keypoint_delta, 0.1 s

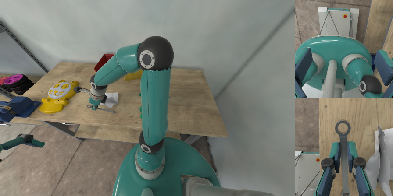R -315 500 322, -46 89 2, 4 0 100, 11. L -300 294 10, 0 100 0, 9 0 100, 96. Camera 1498, 0 79 61, 100 0 0

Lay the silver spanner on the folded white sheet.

R503518504495498505495498496 L500500500
